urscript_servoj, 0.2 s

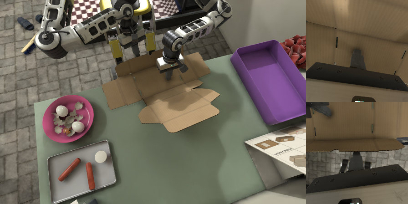R joints 77 26 -89 135 56 -95 90, 320 -32 850, 37 12 -92, 30 -95 0, 0. L joints 68 29 -75 103 62 -94 74, 454 86 816, 19 0 -98, 8 -100 2, 0. Torso joints 329. Base. Camera 793 -127 1498, -32 14 -94, 29 96 4
servoj([1.3426, 0.4519, -1.5531, 2.3638, 0.9722, -1.6584, 1.5647]) # right
rq_move(255) # right
servoj([1.1889, 0.5085, -1.3125, 1.8048, 1.0779, -1.6375, 1.2923]) # left
rq_move(255) # left
set_torso([0.329])
set_base([0.000, 0.000, 0.0000])

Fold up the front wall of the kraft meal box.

servoj([1.2976, 0.5466, -1.5537, 2.3678, 1.0127, -1.6553, 1.5875]) # right
servoj([1.1728, 0.5096, -1.3290, 1.7955, 1.0736, -1.6318, 1.2862]) # left
set_base([0.000, 0.000, 0.0003])
